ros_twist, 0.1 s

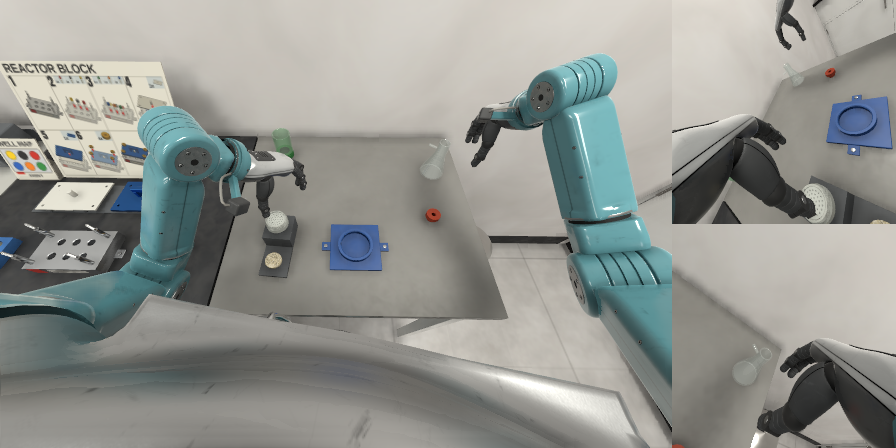R 604 -234 169, -1 0 -100, 100 -1 -1, 67, tips 15 6 125, 21 88 126, 4 89 125. L 388 175 158, 0 1 -100, -86 50 0, 86, tips 15 3 125, 21 -97 125, 4 -98 125. Base. Head 11 59. Camera 121 12 539, 50 9 -86, 18 -98 0

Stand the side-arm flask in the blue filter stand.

right_twist: {linear: {x: 0.223, y: 0.103, z: 0.034}, angular: {x: -0.07, y: 0.00, z: -0.05}}
right_gripper: {position: 0.063}
right_thumb: {thumb_x: 0.000, thumb_y: 0.063, thumb_z: 0.001}
right_index: {index_x: 0.000, index_y: -0.035, index_z: 0.009}
right_middle: {middle_x: 0.000, middle_y: -0.027, middle_z: 0.000}
left_twist: {linear: {x: -0.041, y: 0.196, z: 0.045}, angular: {x: 0.01, y: 0.02, z: -0.48}}
left_gripper: {position: 0.078}
left_thumb: {thumb_x: -0.001, thumb_y: 0.101, thumb_z: -0.009}
left_index: {index_x: 0.000, index_y: -0.057, index_z: -0.011}
left_middle: {middle_x: 0.000, middle_y: -0.023, middle_z: 0.000}
cmd_vel: {linear: {x: 0.000, y: 0.000}, angular: {z: 0.00}}
head: {pan: 0.00, tilt: 0.00}
